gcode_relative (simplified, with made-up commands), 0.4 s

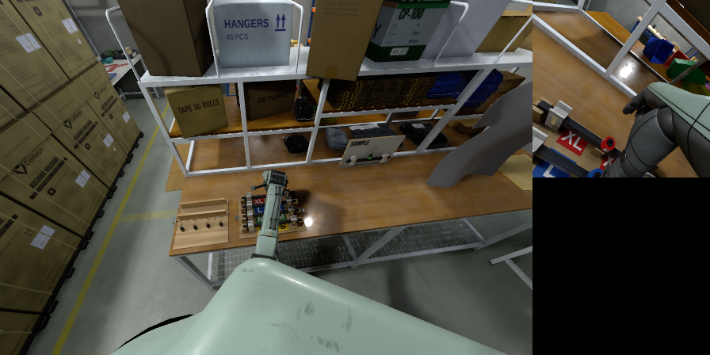R 270 -645 120, 0 -3 -100, 47 -88 2, 79, tips 19 -10 148, 23 123 150, 7 53 94, -13 49 79. Base. Head -69 49. Camera 58 -73 911, 24 -61 -75, -93 -36 0

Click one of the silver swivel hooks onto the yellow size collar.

G91 G1 X0.6 Y1.1 Z0.9 A0.0 B0.0 C0.0 S78.9
M100 (thumb) 0.0 5.4 1.1
M100 (index) -4.2 -0.5 -0.7
M100 (middle) 1.4 0.1 -2.7
